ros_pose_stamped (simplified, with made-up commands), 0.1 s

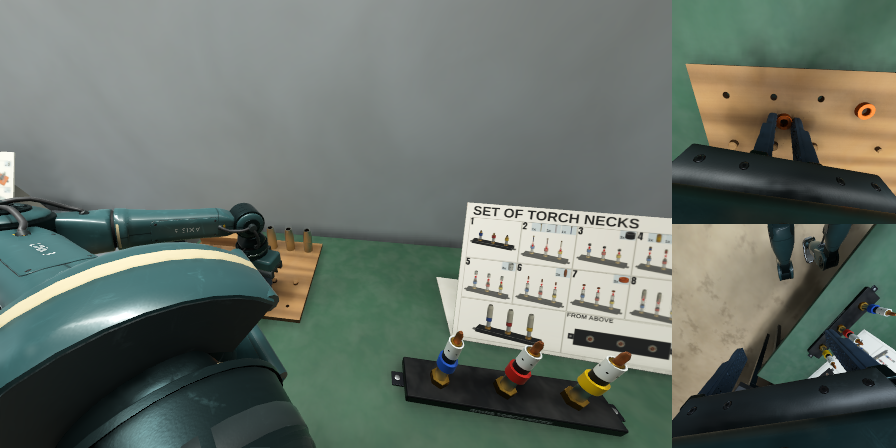R 300 -185 341, 0 0 -100, 0 100 0, 110. L 213 513 27, 0 -1 -100, -52 85 -1, 20. Base. Head 50 32. Camera 87 69 489, 55 65 -53, 77 -64 0
right_pose: {position: {x: 0.3000, y: -0.1850, z: 0.3408}, orientation: {x: 0.000, y: 1.000, z: 0.000, w: 0.000}}
right_gripper: {position: 0.1100}
left_pose: {position: {x: 0.2130, y: 0.5134, z: 0.0270}, orientation: {x: -0.272, y: 0.962, z: -0.004, w: 0.001}}
left_gripper: {position: 0.0203}
base: {forward: 0.0000, left: 0.0000, turn_left: 0.000}
head: {pan: 0.871, tilt: 0.558}

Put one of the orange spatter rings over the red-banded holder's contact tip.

left_pose: {position: {x: 0.2130, y: 0.5134, z: 0.0340}, orientation: {x: -0.271, y: 0.962, z: -0.004, w: 0.001}}
left_gripper: {position: 0.0092}
base: {forward: 0.0001, left: -0.0001, turn_left: 0.000}
